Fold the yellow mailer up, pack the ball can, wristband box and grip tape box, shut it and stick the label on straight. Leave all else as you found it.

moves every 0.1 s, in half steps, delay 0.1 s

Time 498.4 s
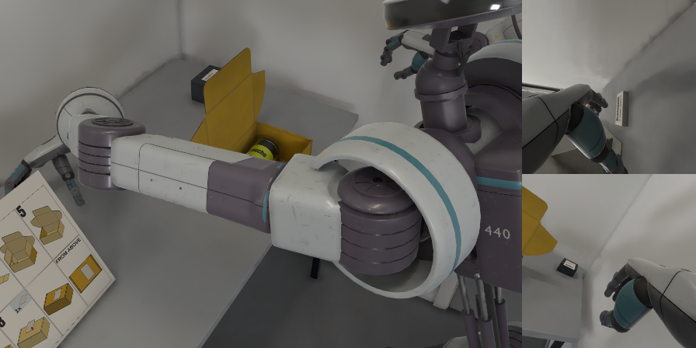C541 R602698600463586536438449560031t521532653i530584655m506584654e710591519 L380737492513572432593515534119t521516651i530368652m505368654e439656441

L492530476507490486500
L495520485503494491500
hold
hold
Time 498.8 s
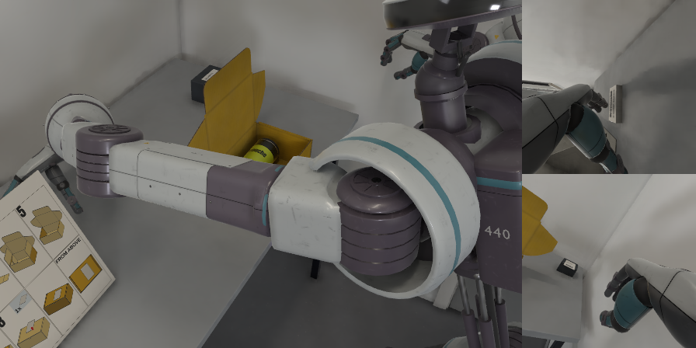C541 R602698600463586536438449560031t521532653i530584655m506584654e710590519 L379742488523572435592505539119t521516651i530368652m505368654e439658439

hold
hold
hold
hold
L501498498
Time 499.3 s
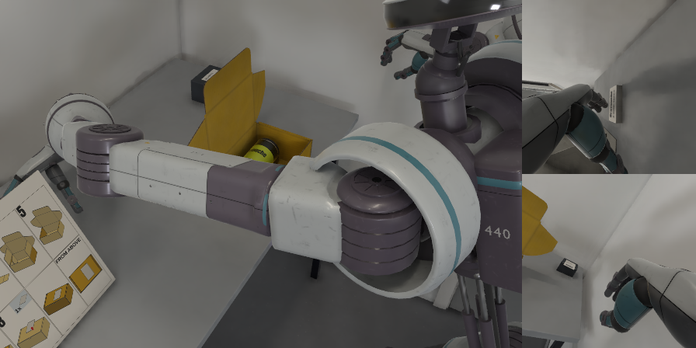C541 R602698600463586536438449560031t521532653i530584655m506584654e710590519 L379742488523573435592506539119t521516651i530368652m505368654e439658439

L501498498
hold
hold
hold
L500504500
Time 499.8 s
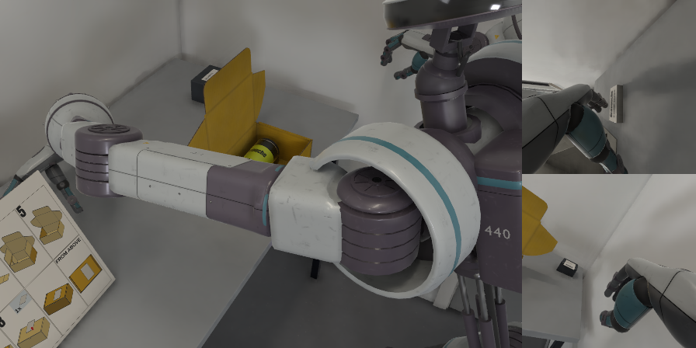C541 R602698600463586536438449560031t521532653i530584655m506584654e710590519 L380741488523573435592506539119t521516651i530368652m505368654e439658438

L499508502
L499510502
L497510501
L497512501
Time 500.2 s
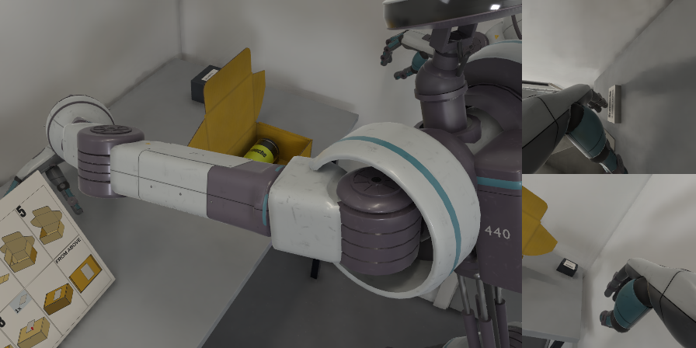C541 R602698600463586536438449560031t521532653i530584655m506584654e710590519 L379743488523573435592506539119t521516651i530368652m505368654e439659439

L497512501
L500512500
L498512499
L497512501
